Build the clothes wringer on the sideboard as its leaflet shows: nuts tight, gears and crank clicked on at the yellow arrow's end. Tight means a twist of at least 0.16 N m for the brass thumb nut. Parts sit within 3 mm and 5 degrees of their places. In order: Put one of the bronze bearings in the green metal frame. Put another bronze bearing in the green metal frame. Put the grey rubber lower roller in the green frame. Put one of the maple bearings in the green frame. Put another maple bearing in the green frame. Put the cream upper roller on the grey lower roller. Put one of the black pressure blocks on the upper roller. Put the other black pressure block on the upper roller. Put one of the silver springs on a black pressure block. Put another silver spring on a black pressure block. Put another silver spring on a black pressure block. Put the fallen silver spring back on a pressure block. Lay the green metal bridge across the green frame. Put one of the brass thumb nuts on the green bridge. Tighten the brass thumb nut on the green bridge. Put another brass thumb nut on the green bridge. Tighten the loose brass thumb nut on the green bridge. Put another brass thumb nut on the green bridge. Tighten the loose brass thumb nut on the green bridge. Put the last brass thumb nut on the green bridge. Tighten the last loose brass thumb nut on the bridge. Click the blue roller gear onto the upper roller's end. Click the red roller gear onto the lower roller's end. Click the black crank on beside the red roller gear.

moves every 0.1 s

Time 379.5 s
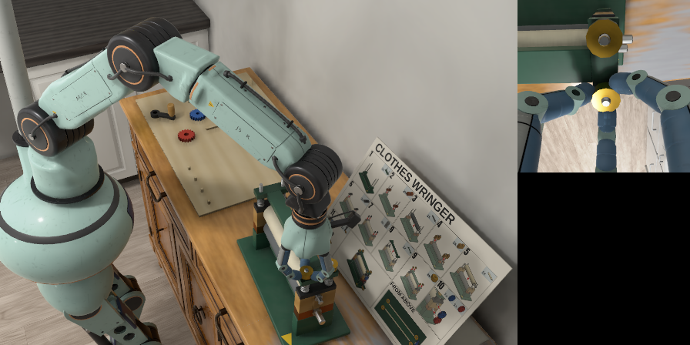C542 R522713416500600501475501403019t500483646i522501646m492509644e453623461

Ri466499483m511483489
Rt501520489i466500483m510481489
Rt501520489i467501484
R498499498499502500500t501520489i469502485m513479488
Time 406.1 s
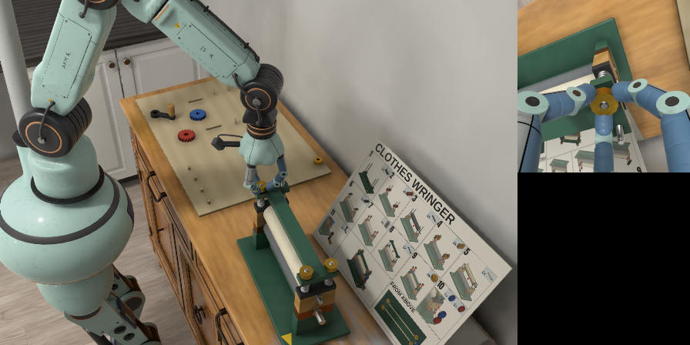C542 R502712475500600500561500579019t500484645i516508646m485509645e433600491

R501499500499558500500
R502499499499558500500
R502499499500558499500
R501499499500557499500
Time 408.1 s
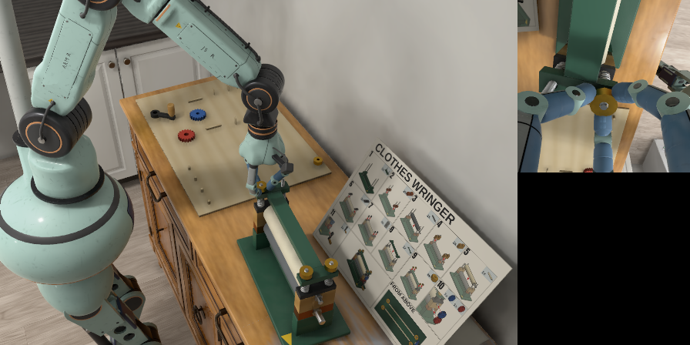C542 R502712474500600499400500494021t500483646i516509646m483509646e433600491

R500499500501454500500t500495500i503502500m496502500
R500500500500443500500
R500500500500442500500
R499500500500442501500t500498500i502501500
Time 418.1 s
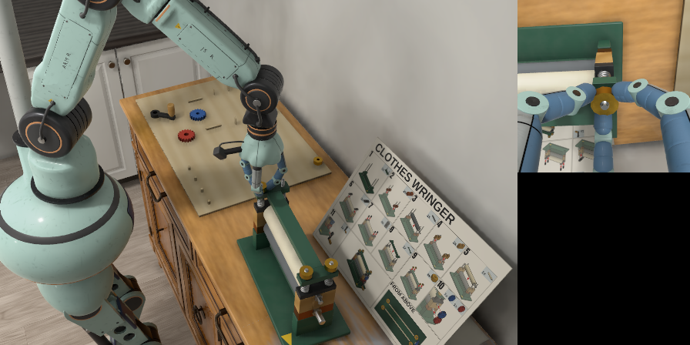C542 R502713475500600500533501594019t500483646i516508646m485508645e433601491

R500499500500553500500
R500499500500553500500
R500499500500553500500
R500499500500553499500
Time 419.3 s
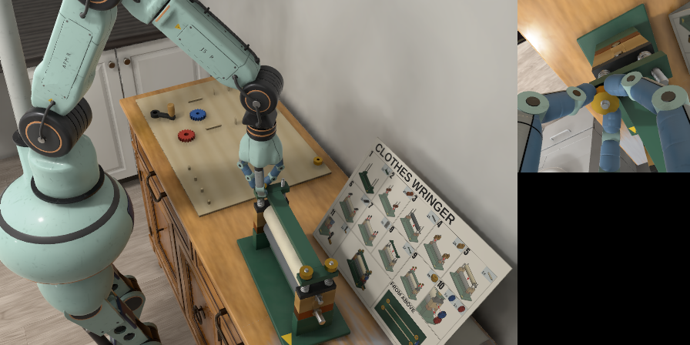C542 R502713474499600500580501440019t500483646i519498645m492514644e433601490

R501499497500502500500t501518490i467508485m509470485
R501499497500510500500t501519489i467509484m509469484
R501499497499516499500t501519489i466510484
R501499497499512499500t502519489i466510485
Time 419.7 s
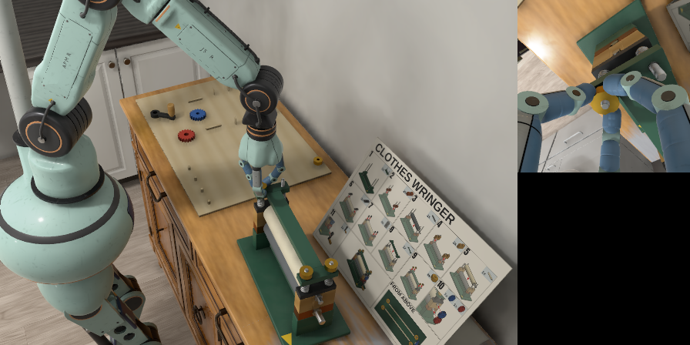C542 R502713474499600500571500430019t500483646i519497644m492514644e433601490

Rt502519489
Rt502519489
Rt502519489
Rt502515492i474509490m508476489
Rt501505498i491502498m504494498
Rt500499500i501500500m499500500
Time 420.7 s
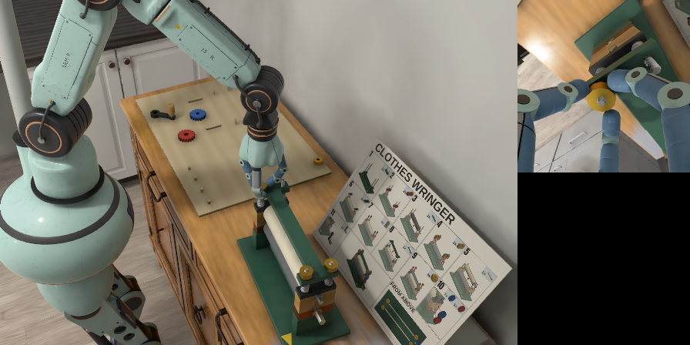C542 R503713474500600500569500427033t500475646i525501645m485516645e433601490

Rt500494500i501513502m490498502
Rt500499500i498510501m494498501
R499499500
R499498500
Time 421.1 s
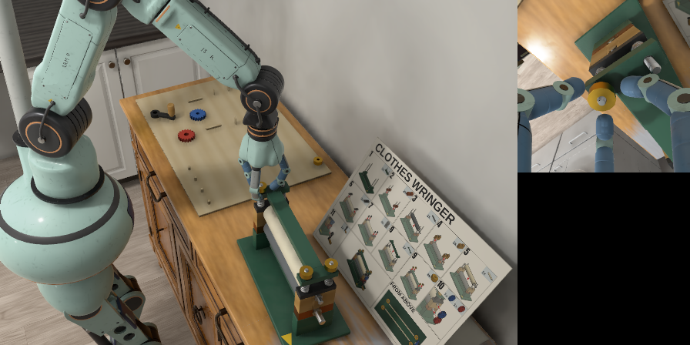C542 R502713474500600500569500427039t500472646i524513646m478514646e433601490

Ri499501500
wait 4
R500501500
hold
hold
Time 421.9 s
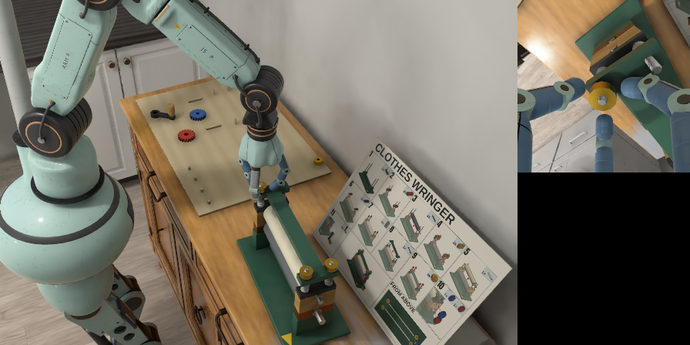C542 R502713474500600500569500427038t500472646i524513646m477514646e433600490

hold
R501487500
R501476501500499500500
R501476507500496500500
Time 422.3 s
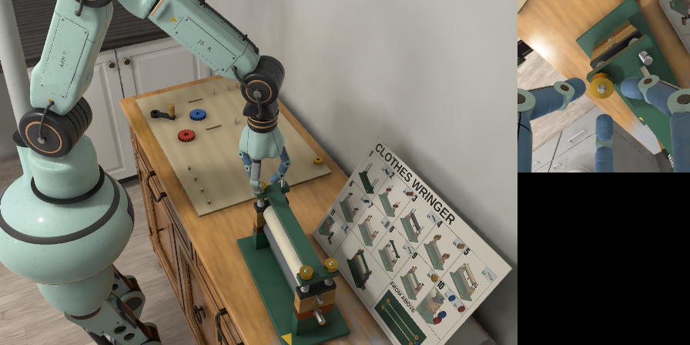C542 R503706474500600500570500428038t500472646i523513646m477514646e430599491

R502483514500492500500
R504497528500485499500
R506510542501478499500
R509518551501473499500
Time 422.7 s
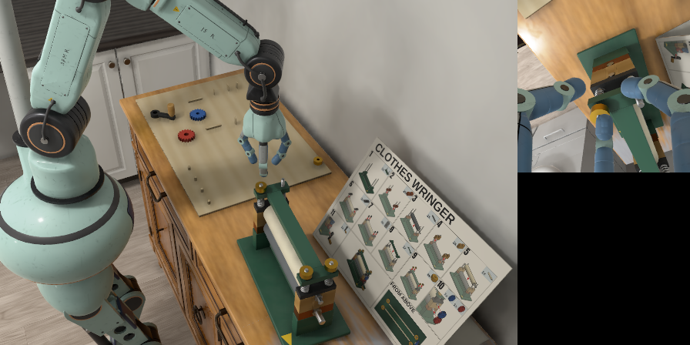C542 R505706488501600500586499449038t500472646i523513646m477514646e429599495

R512521553501472498500
R516524551501474498500
R520526550501476498500i500501500m499500500
R525527548500479499500
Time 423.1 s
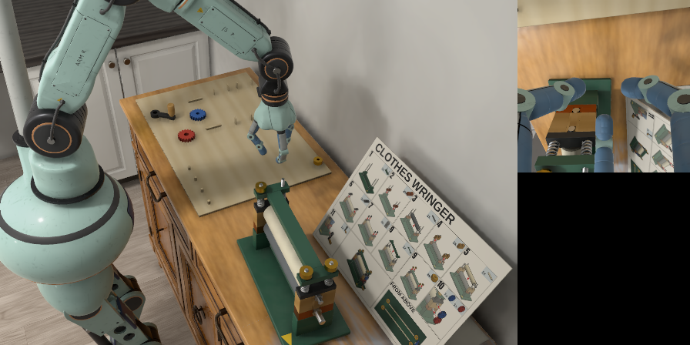C542 R512717511503600501599497485039t500472646i523514646m477514646e438603502

R529527545500481498500i501501500
R530528543501483498500m499500500
R530528541501484498500t500499500
R532529541501485498500
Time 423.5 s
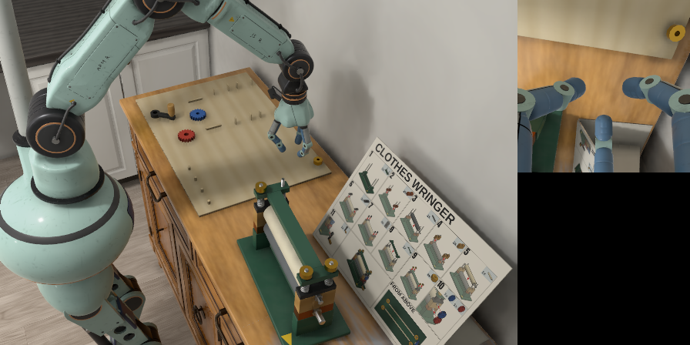C542 R525729529504600501599496511040t500472646i524514646m476514646e452615511

R534530542500485498500i501500500m499501500
R534531542500485498500
R532531541500485498500
R527530533501488498500
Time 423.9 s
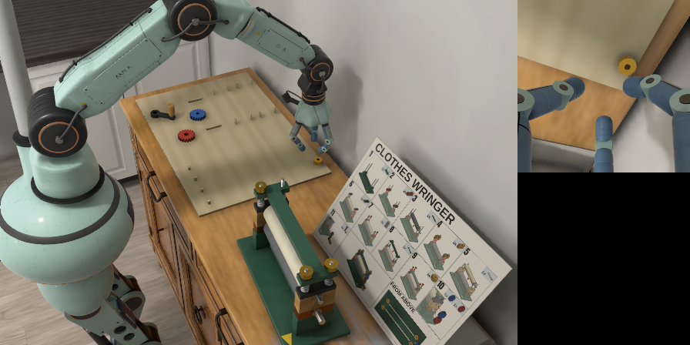C542 R539742547505600502594495533042t500472646i525514646m475515646e465632521

R520529524501491498500
R512524513500495499500
R505517504
R501509500501500499500
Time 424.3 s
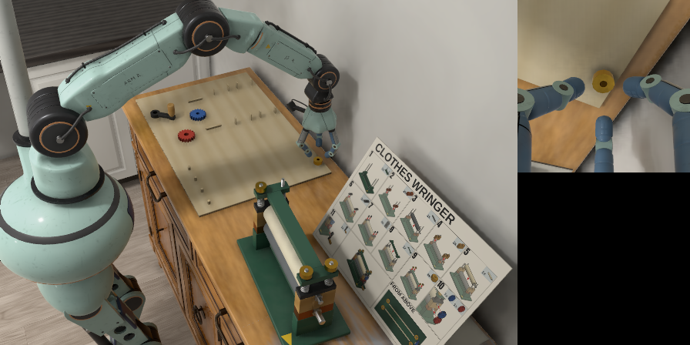C542 R544751552506600502592494539042t500472646i525514646m475515646e470643525

hold
hold
R502512499
R502523499
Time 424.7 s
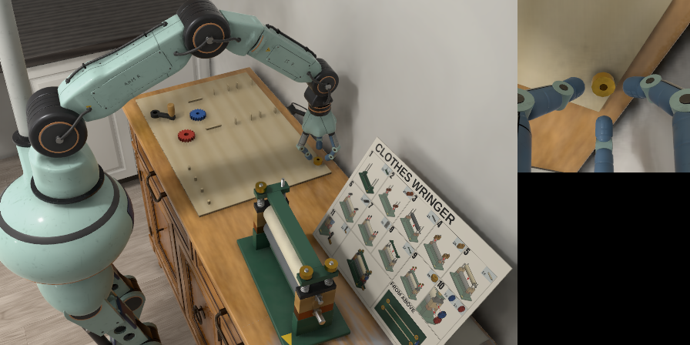C542 R544755552506600503592493539042t500472646i525514646m475515646e471644525

R502523500
R501515501t500505500i495497500m505497500
R499508500t500511500i490494500m510494500
R499503500
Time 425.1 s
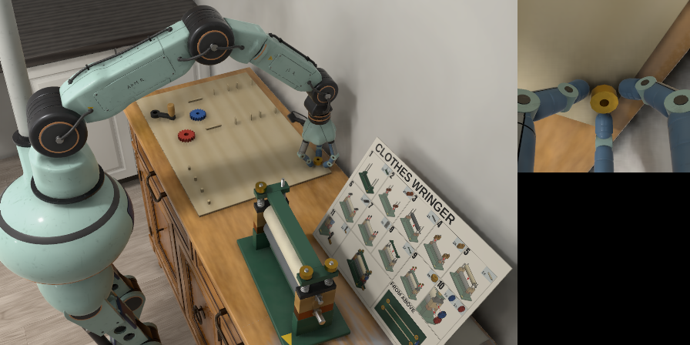C542 R544760552506600503592493539028t500478646i519511647m481511647e473649526

R500502500t500503499i495497498m505497498
Rt500507497i490494495m510494495
Rt500512495i484491491m515491491
Rt500513495i484491492
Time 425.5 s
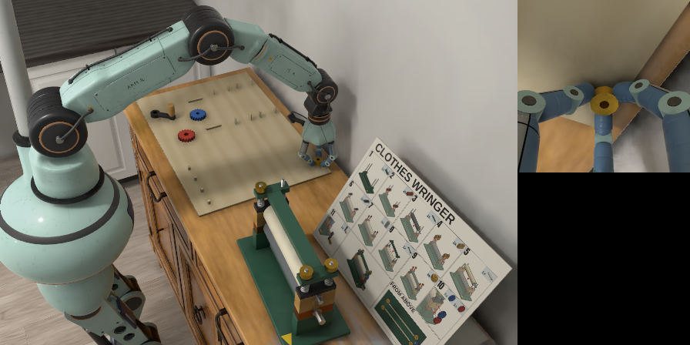C542 R544761552506600503592493539020t500482645i516509645m485508645e473649526

hold
Rm514493493
Ri485490492
hold
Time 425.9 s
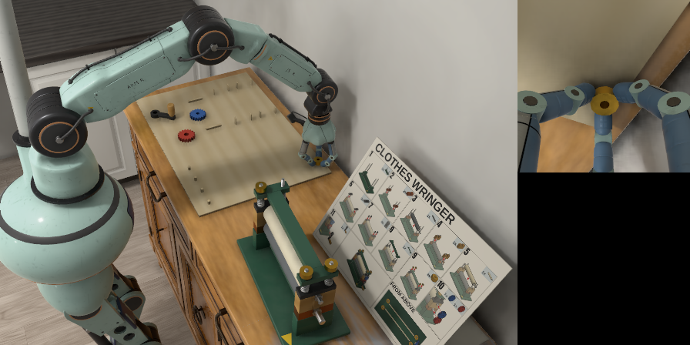C542 R544761552506600503592493539019t500482645i516509646m485508645e473649526

hold
R500493500
R499484498500498500500
R494474487499488500500
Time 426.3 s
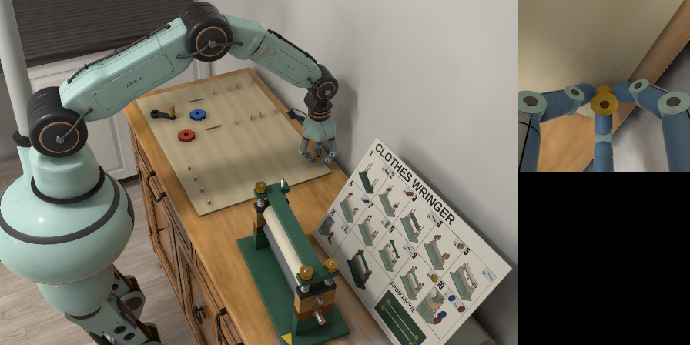C542 R544756551506600503590493542019t500482645i516509646m485508645e472647525

R489468473498477501500
R486464462498467501500
R483463456498461502500
R481463454499459502500
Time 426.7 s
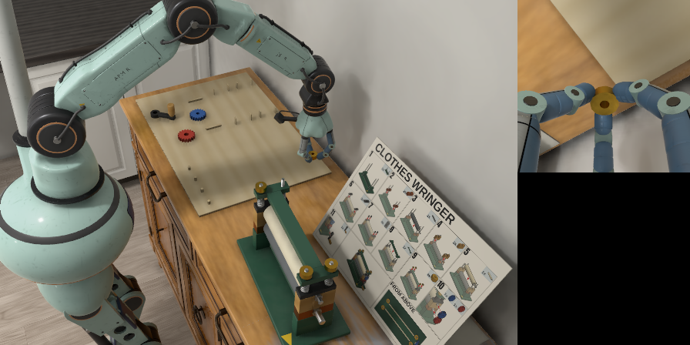C542 R537740534504600503558495581019t500482645i516509646m485508645e466631516

R481463453499458502500
R481463452499458502500
R482464452499458502500
R481464452499458501500
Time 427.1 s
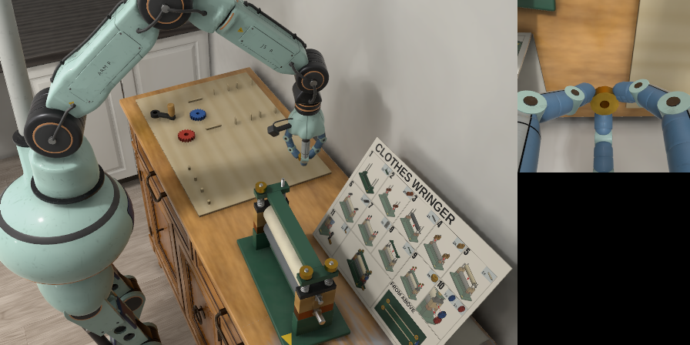C542 R528725513501600504498496600019t500482645i516509646m485508645e456617505

R480464453499458502500i485490491m514494493
R481464453500458502500
R482465453501458502500
R482467454501460502500
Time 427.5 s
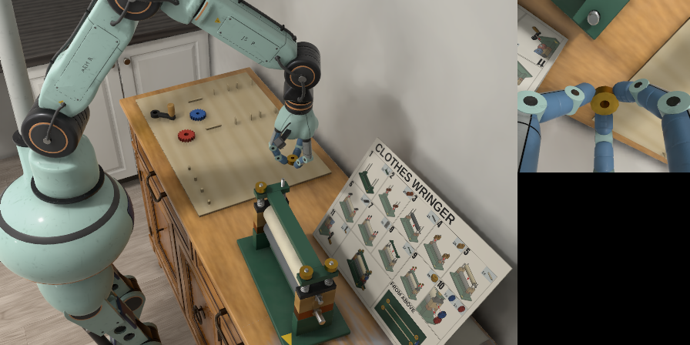C542 R520709493497600504440495580019t500482645i516509646m486508645e446608496

R484471459501464501500
R488480467501470501500
R492492477500478501500
R496504487500487501500
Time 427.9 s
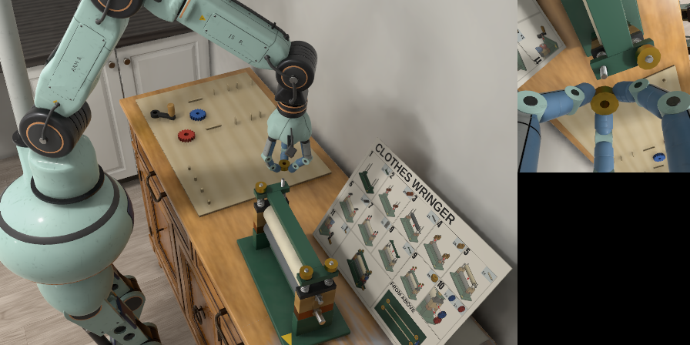C542 R515703480495600504413494550019t500482645i516509646m486508645e440604491

R499511494
R500509498m513494494
R500503500499500500500
hold
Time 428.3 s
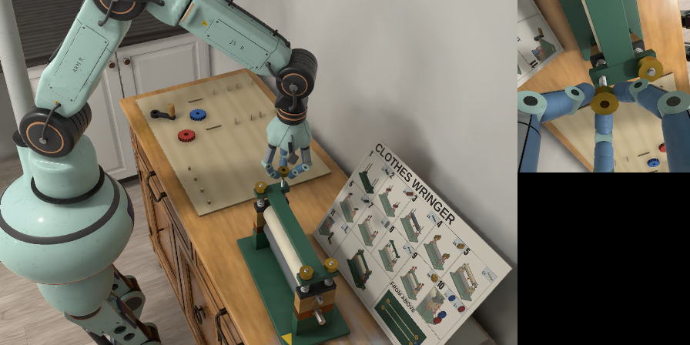C542 R515706479494600503413493548019t500482645i516509646m486508645e441605491

R500499500
hold
hold
R499505500
R499510500499500500500
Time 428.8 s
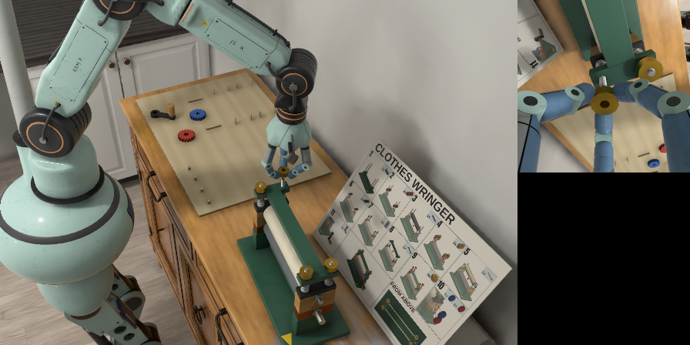C542 R515706479494600503413493548019t500482645i516509646m486508645e441605491

R499511500
R500508500
hold
hold
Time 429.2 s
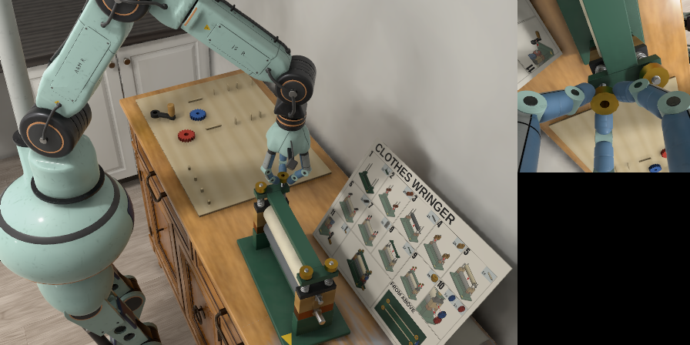C542 R515710479494600502413494548019t500482645i516509646m486508645e443606491

hold
R500506500499500499500t500517491i478486486m519490489
R500511500498504498500t500518490i477485484m521489487
R500508500498524498500t500518490i476485484
